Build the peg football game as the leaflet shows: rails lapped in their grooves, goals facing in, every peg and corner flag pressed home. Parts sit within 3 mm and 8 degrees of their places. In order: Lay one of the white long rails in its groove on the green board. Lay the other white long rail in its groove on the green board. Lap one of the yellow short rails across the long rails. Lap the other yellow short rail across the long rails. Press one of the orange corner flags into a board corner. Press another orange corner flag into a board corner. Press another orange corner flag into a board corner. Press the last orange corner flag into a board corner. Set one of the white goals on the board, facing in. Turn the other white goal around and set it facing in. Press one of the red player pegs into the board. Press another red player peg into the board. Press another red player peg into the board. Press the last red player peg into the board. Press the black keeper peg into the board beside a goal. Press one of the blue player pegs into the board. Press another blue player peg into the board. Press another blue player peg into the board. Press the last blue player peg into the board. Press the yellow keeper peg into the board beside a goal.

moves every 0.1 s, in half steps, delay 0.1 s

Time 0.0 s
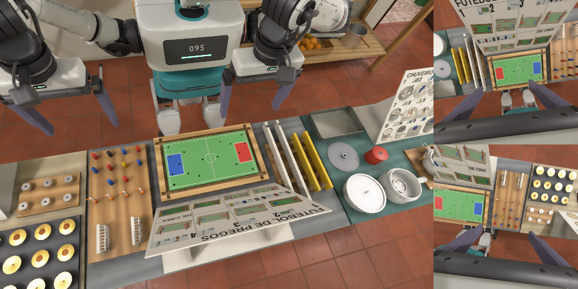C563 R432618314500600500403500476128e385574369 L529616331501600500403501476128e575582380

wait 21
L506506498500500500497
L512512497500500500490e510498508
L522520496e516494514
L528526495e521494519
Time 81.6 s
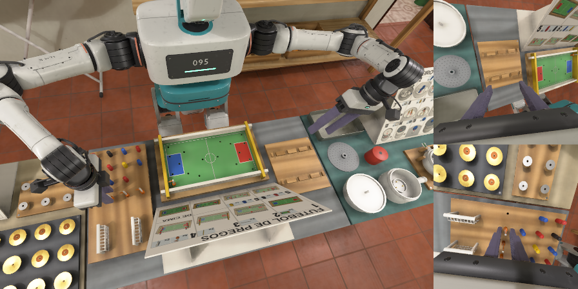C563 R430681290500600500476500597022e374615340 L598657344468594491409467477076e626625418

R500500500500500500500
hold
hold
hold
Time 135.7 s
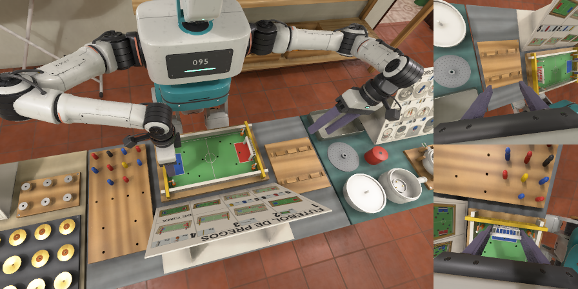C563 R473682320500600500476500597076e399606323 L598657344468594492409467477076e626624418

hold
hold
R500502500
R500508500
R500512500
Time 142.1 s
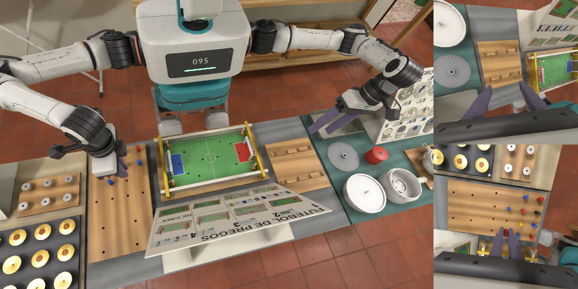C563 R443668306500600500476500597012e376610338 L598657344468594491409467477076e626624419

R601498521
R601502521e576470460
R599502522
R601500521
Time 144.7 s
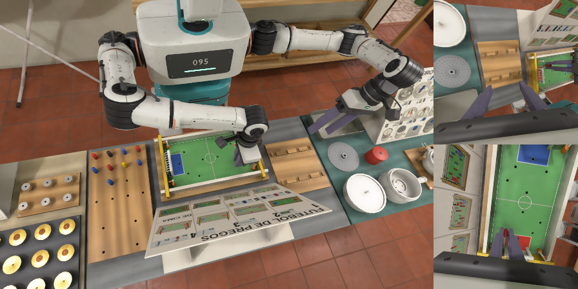C563 R532683324500600500476500597012e457605321 L598657344468594492409467477076e626624418

R500504500
R500504500
R500504500
R500504500
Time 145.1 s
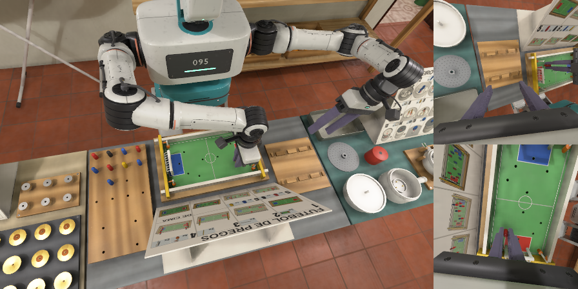C563 R531684324500600500476500597012e457605321 L598657344468594491409467477076e626624418

R500504500
R500504500
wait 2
R500506500
R500508500
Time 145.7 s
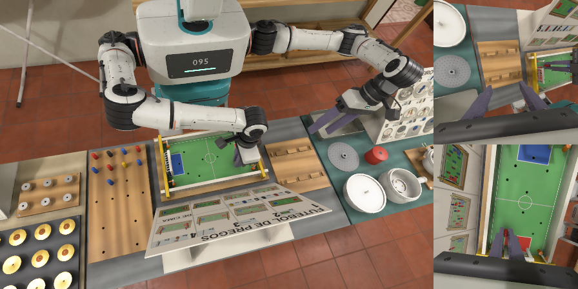C563 R531684324500600500476500597012e457605321 L598657344468594491409467477076e626624418

R500510500
R500512500
hold
R500512500
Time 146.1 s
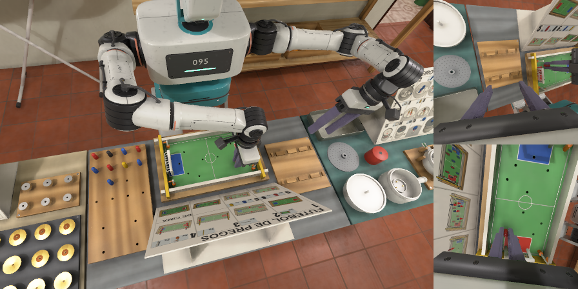C563 R531685324500600500476500597012e457606321 L598657344468594491409467477076e626624418

hold
R500514500
hold
hold
hold
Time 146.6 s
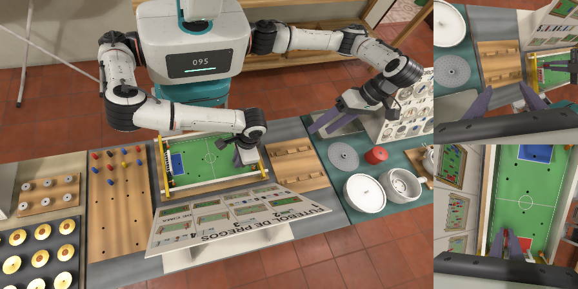C563 R531686324500600500476500597012e458606321 L598657344468594491409467477076e626624418

hold
R500502500500500500515
R500502500500500500508
hold
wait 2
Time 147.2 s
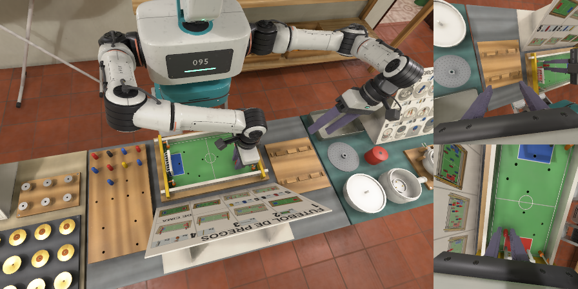C563 R532686324500600500476500597027e458606321 L598657344468594492409467477076e626624418

hold
hold
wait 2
R500490500
R500478500
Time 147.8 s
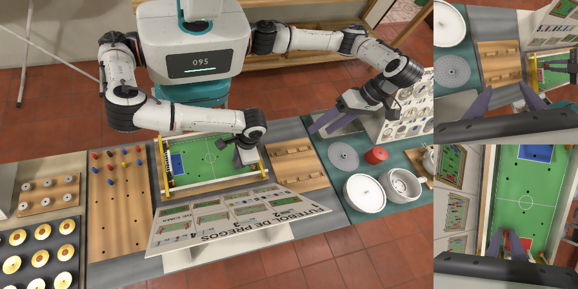C563 R531686324500600500476500597020e457606321 L598657344468594491409467477076e626624418

R500462500
R498448499
R481442497
R458446496500500500504
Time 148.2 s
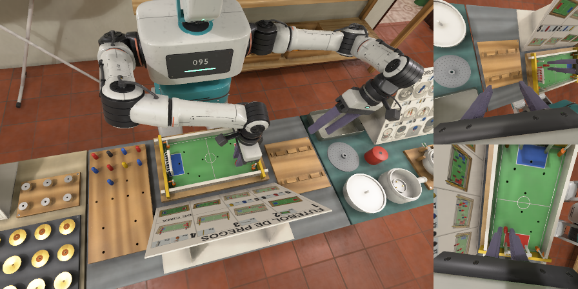C563 R531678324500600500476500597020e456603322 L598657344468594492409467477076e626624418

R430468493
R409490491
R398500489
R399500491501500502500
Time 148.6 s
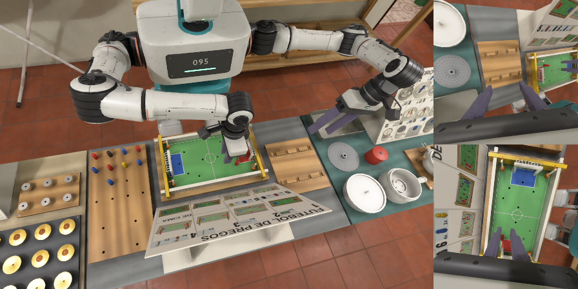C563 R517671323501600500476500597024e442598320 L598657344468594491409467477076e626624418

R399500491e403496502
R398502489
R398502489
R398502489501500502503
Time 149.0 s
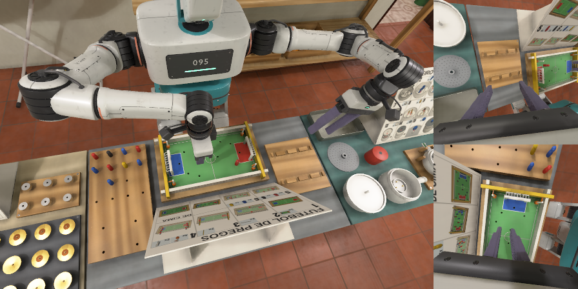C563 R492671321501600500476501597024e414599321 L598657344468594491409467477076e626624418

R398502489
R398502489e407514532
R400500489
R400500489501500502503
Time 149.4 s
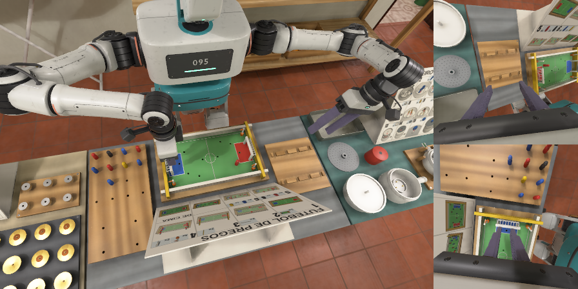C563 R473671319501600500476501597024e397602326 L598657344468594491409467477076e626624418

R400500489501500502503
R399500491501500502504
R399500491
R400500491
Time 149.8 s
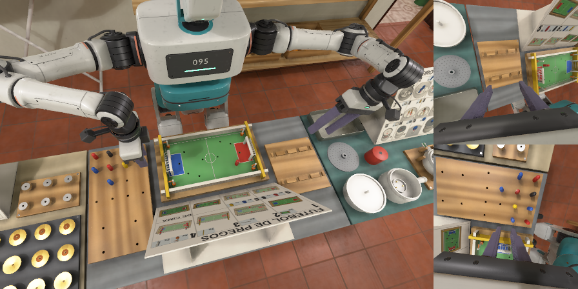C563 R451671317501600500476501597027e378609337 L598657344468594492409467477076e626624419

R400500489501500504497
R402506490501500504497
R428530492
R459556494501500502507
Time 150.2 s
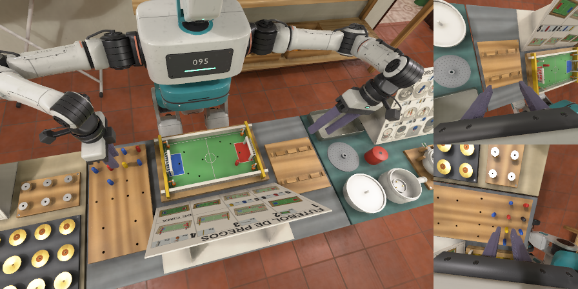C563 R427672315501600500476500597027e363620354 L598657344468594491409467477076e626624419

R483564496
R494556500
R500540500498500501500
R500524500
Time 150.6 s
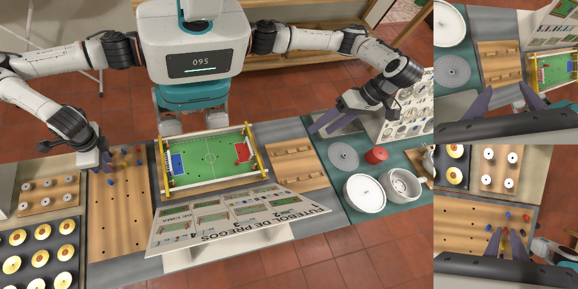C563 R423684315500600501475499597025e362623356 L598657344468594491409467477076e626624419

R500510500
hold
hold
R500500500500500500475
hold
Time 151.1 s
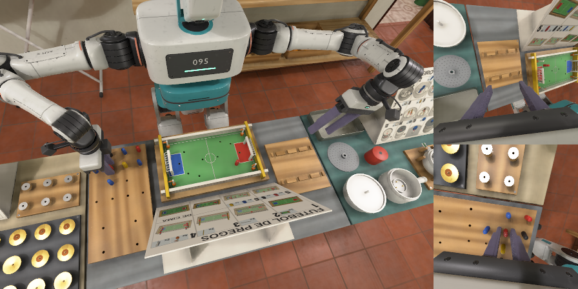C563 R423687315500600500475500597025e361624357 L598657344468594492409467477076e626624419

hold
hold
hold
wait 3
R500490500
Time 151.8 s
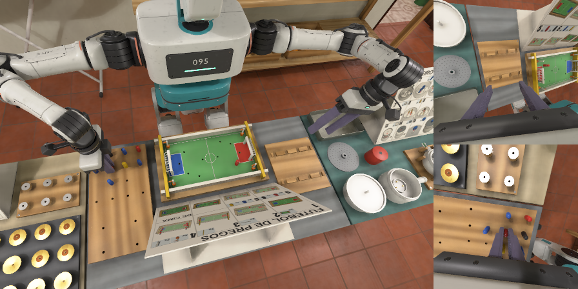C563 R423687315500600500475500597012e361624357 L598657344468594492409467477076e626624418

R500478500
R500462500
R502450501e505482495
R502434501
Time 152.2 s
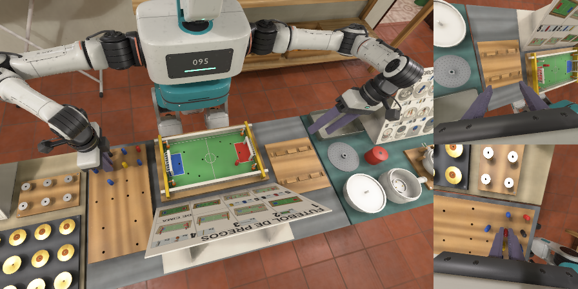C563 R423681315500600500475500597012e362622356 L598657344468594492409467477076e626624419

R509428502
R538446513
R570468521e536456456
R588486527
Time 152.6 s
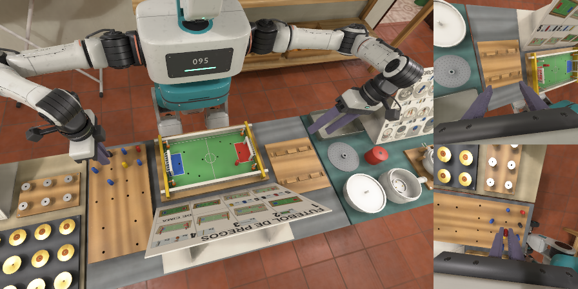C563 R427668316500600499476500597012e364618353 L598657344468594492409467477076e626624419

R592496528
R592502528
R592500528
R592500528e570460451
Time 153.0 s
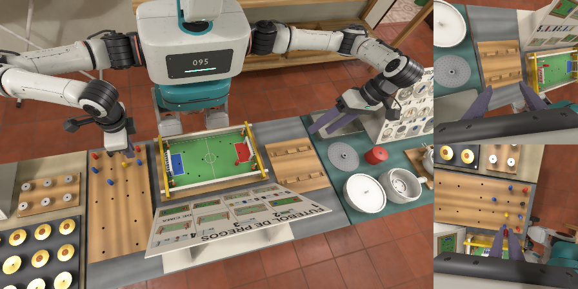C563 R447667322499600500476500597012e375608340 L598657344468594491409467477076e626624418

R592502528
R593502525
R593502525e586468463
R592500528
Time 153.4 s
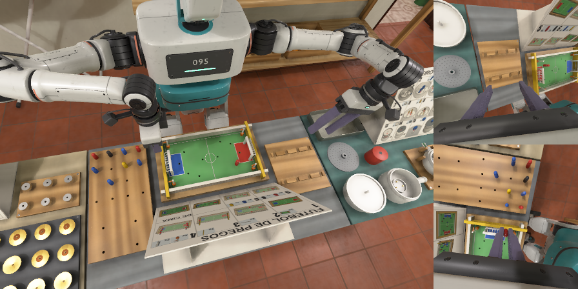C563 R467667327499600500476500597012e393600329 L598657344468594492409467477076e626624418

R592498528
R592500528
R592500528
R591500526e596482494
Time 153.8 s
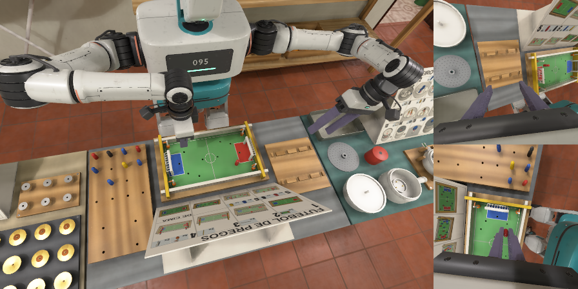C563 R489667334499600500475500597012e419593322 L598657344468594492409467477076e626624418

R591502526
R594502527
R594502527
R591502526
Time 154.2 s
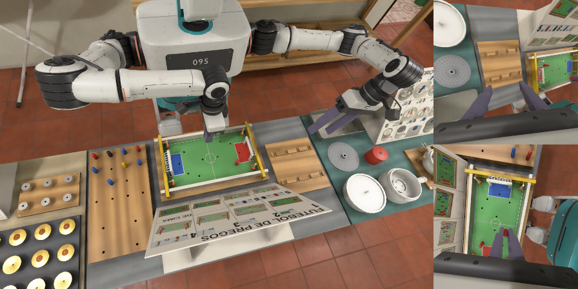C563 R507667339499600500476500597012e435591322 L598657344468594492409467477076e626624418

R585506526
R562532517e561510513
R535558509
R515562502
